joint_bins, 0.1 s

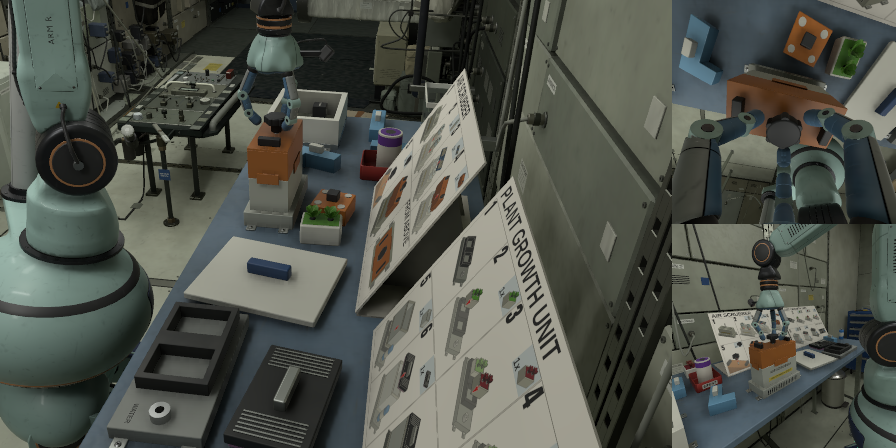R joints 7 -16 119 2 65 136, 303 -33 184, 0 0 -100, -80 -60 0, 52, tips 0 -34 146, 29 17 146, -30 17 146. Torso joints 145. Base. Camera -132 -975 573, 45 74 -51, 87 -50 3

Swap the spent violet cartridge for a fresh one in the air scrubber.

128 128 128 128 128 86 94 128 128 128 128 128 128 128 128 128 128 128 128 128
